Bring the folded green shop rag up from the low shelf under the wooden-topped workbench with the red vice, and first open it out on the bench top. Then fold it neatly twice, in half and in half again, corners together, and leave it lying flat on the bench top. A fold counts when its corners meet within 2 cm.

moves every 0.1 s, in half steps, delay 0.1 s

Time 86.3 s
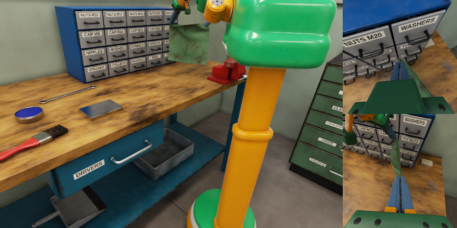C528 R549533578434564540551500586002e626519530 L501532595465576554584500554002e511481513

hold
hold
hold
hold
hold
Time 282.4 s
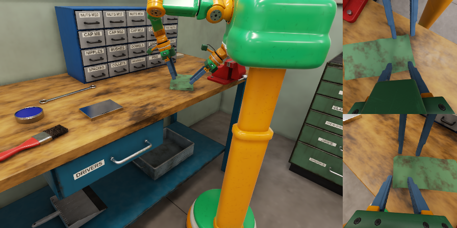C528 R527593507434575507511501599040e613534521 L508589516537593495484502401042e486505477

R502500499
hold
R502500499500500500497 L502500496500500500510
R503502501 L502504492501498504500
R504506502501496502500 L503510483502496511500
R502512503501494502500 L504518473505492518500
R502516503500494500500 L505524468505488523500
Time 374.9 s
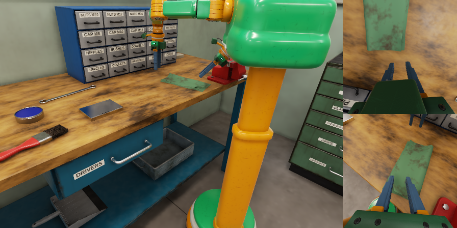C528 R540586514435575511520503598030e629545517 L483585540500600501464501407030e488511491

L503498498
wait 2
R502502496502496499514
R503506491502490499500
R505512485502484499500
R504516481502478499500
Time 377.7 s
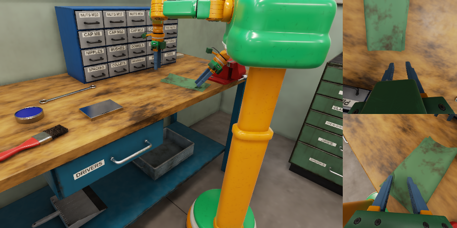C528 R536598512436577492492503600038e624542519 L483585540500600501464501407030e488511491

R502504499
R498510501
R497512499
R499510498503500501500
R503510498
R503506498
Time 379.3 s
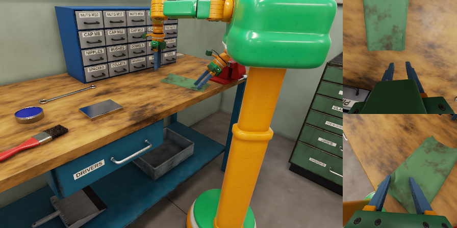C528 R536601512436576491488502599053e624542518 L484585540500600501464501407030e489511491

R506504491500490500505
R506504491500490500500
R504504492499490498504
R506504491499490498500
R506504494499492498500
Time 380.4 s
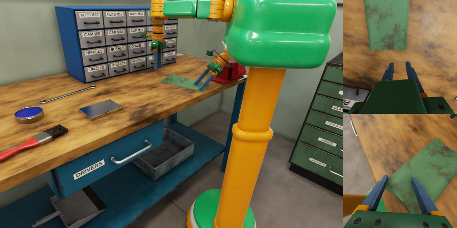C528 R537601510438576483476502597062e623540520 L484585540500600501464501407030e488511491

R504496495 L511498495501492497500
R503488498500500500500 L517496493503484493500
R503480498500502500490 L522496493503476491520
R506478498500504500482 L526496492504472488500
R507478500499504503500 L529498493505470485500
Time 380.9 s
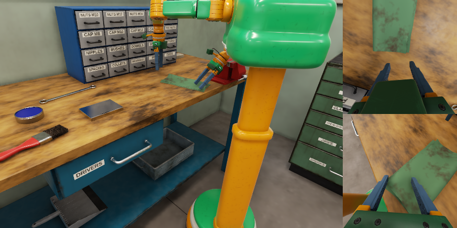C528 R537599510438577483476502597052e624539520 L487584539504600502475503403060e488510489

R508478502499504503500 L531498492505470485500
R508478502500506500500 L531498492506468487500
R510478501500508500500 L531498492506468487500
R509478499501508502500 L531498492505470485508
R512482497499508503500 L531500492505470485500
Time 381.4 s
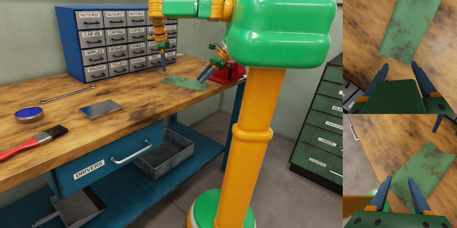C528 R539593511437576487481502598044e627538522 L494584538515598510505509401060e487510483

R516482495499510503500 L532500491505468485500
R518480495499512503500 L534500490503468486500
R520480494499514503500 L536502489503470486500
R523482492499514503500 L536504489505470485500
R522482490499514503500 L534504490505470485500
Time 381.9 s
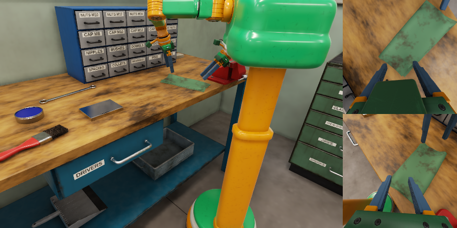C528 R543587510434575493492502600044e633539521 L502584536524595520535511407068e486509477

R522482490499514503500 L534502490505468485500
R522482493501514502500e508504495 L535502491506468487500e502504474
R521484491501512502500e514506493 L537506490506470487500
R519486492499510503500 L537508490505470485500
R511492495499506503500 L537514487503470486500
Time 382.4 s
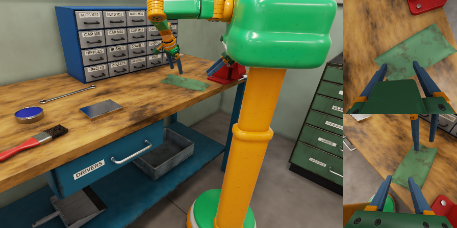C528 R548582508432573502505501600044e638541519 L511586534528590532562509422068e487509470

R508496497501504502500 L539518486503470486500
L539520486505470485500
L537520487506472487500
L531516489503478491500
L523510492500486493500
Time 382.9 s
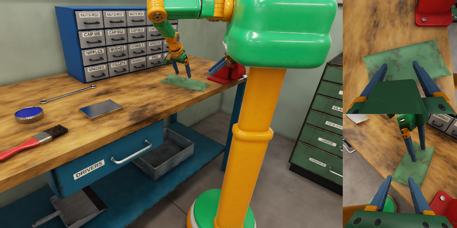C528 R550581508431572505508501600044e640542518 L520591531528585544582502442068e487509468

L514506496499494496500
hold
hold
hold
hold
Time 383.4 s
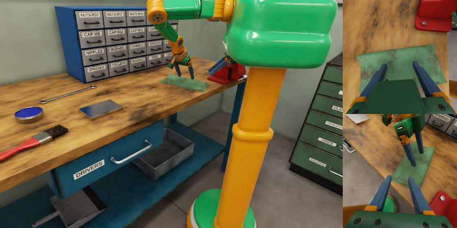C528 R550581508431572505508501600044e640542518 L523592531529584546585500448068e487510469

hold
L501500497
hold
hold
L502500499
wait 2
L501504497
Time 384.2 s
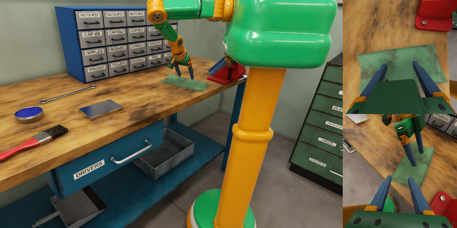C528 R550581508431572505508501600044e640542518 L522592531529584546585500448068e487510469

L501510494
L500518493
L500524493
L500520493501500502500
L501512494
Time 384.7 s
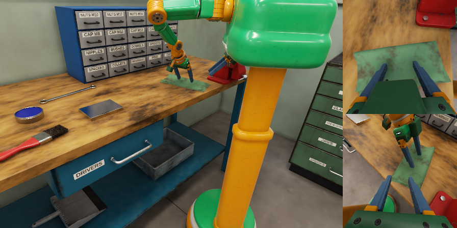C528 R550581508431572505508501600044e640542518 L522597530528584546585500448068e486511471

L502506496
hold
hold
hold
L503502498
L503506498
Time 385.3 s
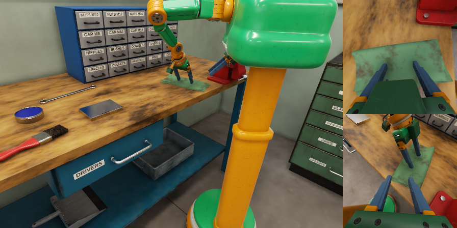C528 R550581508431572505508501600044e640542518 L522598529528584547585500448068e486511471

L502508499
L501506497
L502504499500506500500
L504504502500514500500
L503502505500522500500
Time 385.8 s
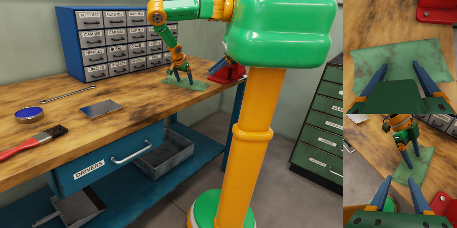C528 R550581508431572505508501600044e640542518 L522600529529584546585500447068e486512473

L502502506500526500500
L501504509500528500500
L501502509500530500500
L504502509500532500500
L504502509500534500500
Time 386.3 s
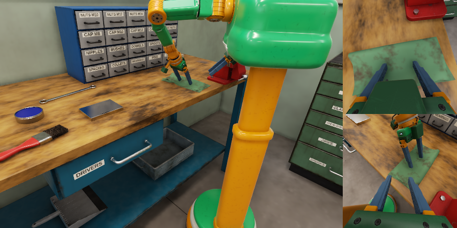C528 R550581508431572505508501600044e640542518 L522600531539584538569500428068e486512477

L505502508500536500500
L507502510500536500500
L507502510500536500500
L505502508500536500500
L505502508500536500500
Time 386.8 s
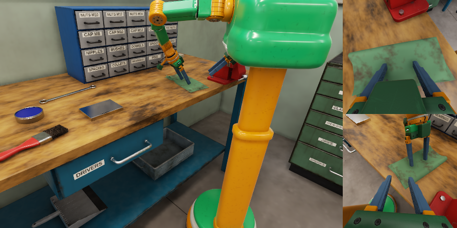C528 R550581508431572505508501600044e640542518 L523599534550584523542500409068e487513485

L505502508500538500500
L505502508498536501500
L505502508499534503500
L504502507501534502500
L504502507500534500500
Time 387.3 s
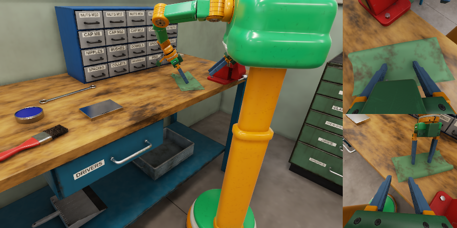C528 R550581508431572505508501600044e640542518 L524599537554584506510500401068e490516494

L504500507498532501500
L504502507498530501500
L503502505501528502500
L503502505501526502500
L504502502500518500500
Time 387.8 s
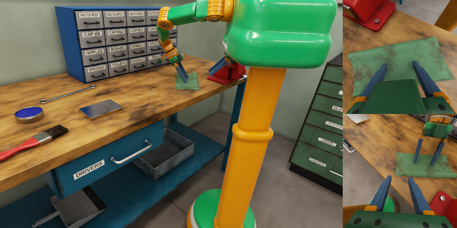C528 R550581508431572505508501600044e640542518 L525599539554584490481501402068e495520503

hold
hold
hold
R500500500500500500497 L502496499499500503500
R497502499500502500497 L501490497
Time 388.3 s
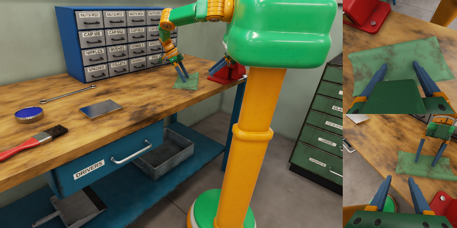C528 R550581508431572505508501600044e640542518 L525599539553583486474501404068e497521506

R493504500 L501480494501500504500
R487508499 L495472489501498509476
R481512496500502500500 L486470476502496511500
R475516495 L477474462504494514500
R469520496502502499500 L469478449507492517500
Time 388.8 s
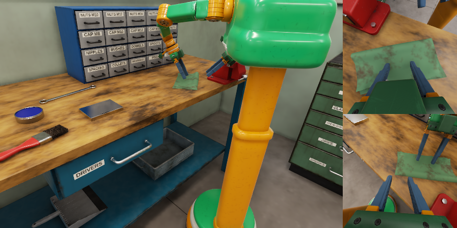C528 R546583508431573505509502600041e637544517 L523594537548587488475500403044e493515501

R467524498502502499500 L464482442508490519500
R467526498502502499500 L465488437506492520500
R469524496502502499500 L473496437505492518500
R470522498502502499500 L478504438504494517500
R471524500501502497500 L479508439503494515500
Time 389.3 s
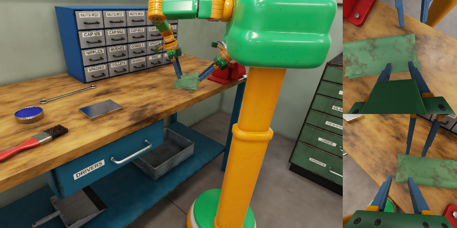C528 R537589508433574507511501599041e627546515 L514590523532595498483504401044e486510480

R477524501 L484514451502494513500
R481520500 L488518460502496511500
R488516500 L495518474501498509500
R494510499 L501512487
L503506493
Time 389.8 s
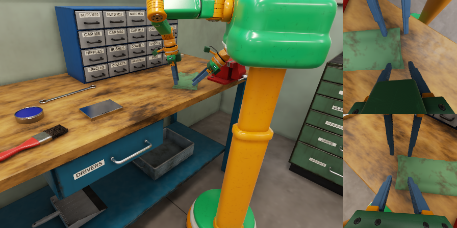C528 R530595508434575508512500599041e620548512 L510594511521598503488505401044e487509468

R502500499 Le502504496
hold
L502500499
hold
L502500499501500502504
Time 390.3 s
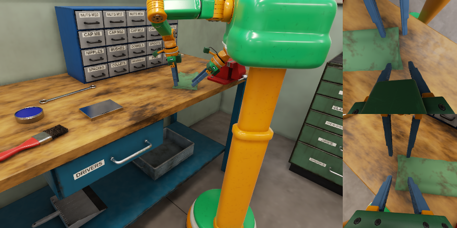C528 R530596508434574508512500599041e620548512 L510595511521598502488505401044e487509468

R502504499 L503502501
R503508501 L503506505
R503512501 L504510509
R503514501503502501500 L503512512
R503512501 L504510509502500499500
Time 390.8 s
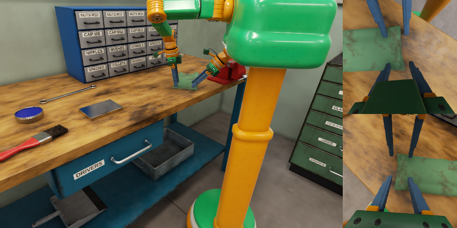C528 R530598509434574508512500599041e620548511 L510597512520598502488505401048e486510470

R503508501 L504508507
R502504499
L502500499500500500500
hold
hold
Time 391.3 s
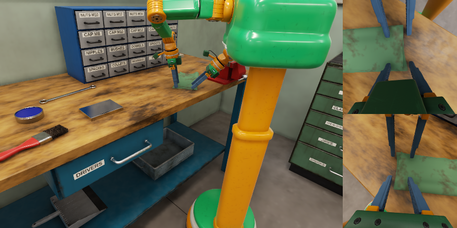C528 R530599509434574509513499599041e620549510 L510598514521598503488505401048e486510473

hold
R503506498 L504504499
R503512498 L504508499
R502512499 L504510499
R502508499 L503508498
R503508498 L502506499
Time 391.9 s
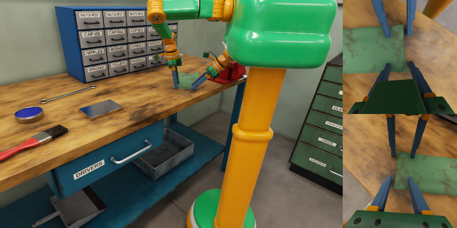C528 R530601509433574509513499599041e620549510 L511600514521598503488505401048e486511474

L500504500
R502506499 L500504500
hold
hold
R502506499499500498500
R502504499501500497500 L500504500497500499500
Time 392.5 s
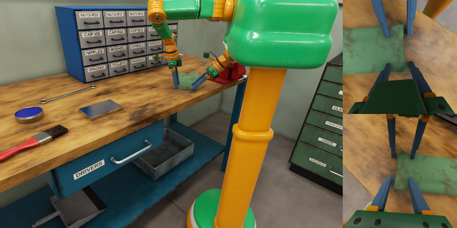C528 R530601509433574510512498599041e620550510 L511601514521598503488505401048e486511475

L501504497496500501496
hold
R502506499500500500496 L499504496498500501493
R503504501 L500504493
R503504501499500498496 L500504493500500500496
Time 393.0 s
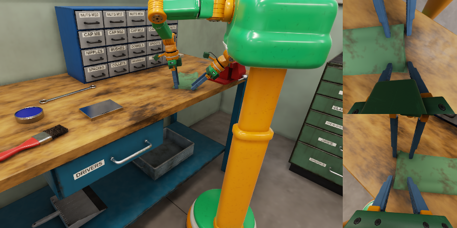C528 R530601509433573511512497599038e620550509 L511600514521598502488504401040e486511475

R501504502 L500504493
R501504502 L500504493
R502504503502500499500
L501504494
hold
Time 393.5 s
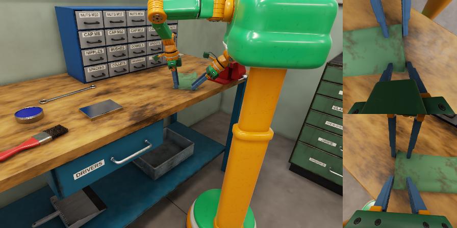C528 R530601509433574511512496599034e620550510 L511601513521598502488505401037e486511474

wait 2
R503506501
R503506501502500499500
L502504499498500501494
R501506502501502497500 L502504499500500500500
R501506502501502497492 L501504502500500500492
R502506503 L501504504
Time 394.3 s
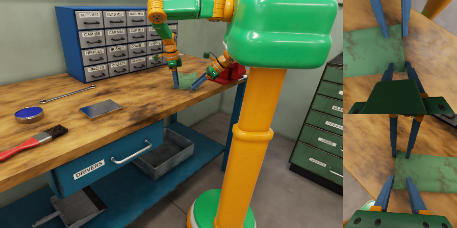C528 R530601509433574512512495599034e620550509 L511600513521598503488505401031e486510474

R502504506502500499493 L502506506500500500496
R503506508 L502506506
R503506508 L501504504
L501504504500500500500
R501500502500500500500 L501500502
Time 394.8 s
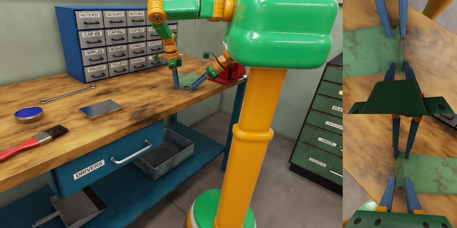C528 R530601510433573513512493599022e620550509 L511600514521598503488506401023e486511475

hold
hold
hold
hold
R502502499 L502502499
R503504501 L503504501
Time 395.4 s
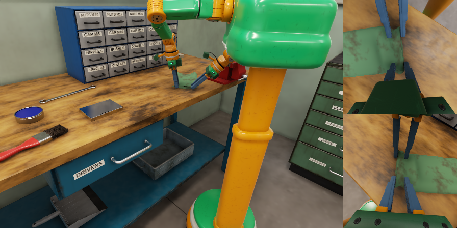C528 R530601510433573513512493599022e620550509 L511600514521598503488506401022e486511474

R504506502 L503504501
L503506501
R502506503502500499493 L501504502498500501492
L502504503
R503506505499502498493 L501506504500500500493
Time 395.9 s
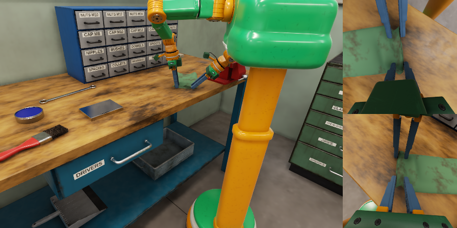C528 R530601511433573513512492599016e620550509 L511600514521598503488506401016e486511475

R503504508499502498500 L502504506
R503506508 L502504506502500499495
R502506511 L501504509
R504506509 L501506509
R503504508 L501504509
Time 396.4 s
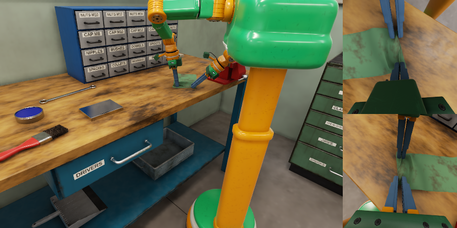C528 R530601512433573514512492599009e620549510 L511600516521598504488507401002e486511476

R503506508
R503506505
hold
hold
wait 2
R501500502500500500500
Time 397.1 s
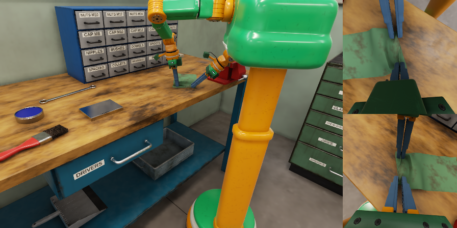C528 R530601513433573514512492599009e620549510 L511600516522598504488506401002e486511477

hold
R501502502500500500495
L501504502
hold
R500500500
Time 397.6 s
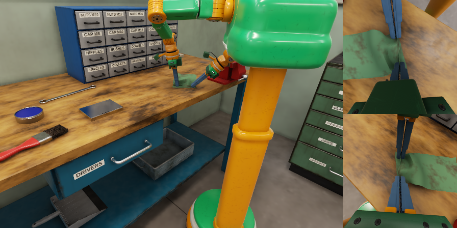C528 R530601513433573514512492599002e620549510 L511600517521598504488506401002e486511477

hold
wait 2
R502502499500500500510
R504504499500500500505
R504506499499500498500
hold
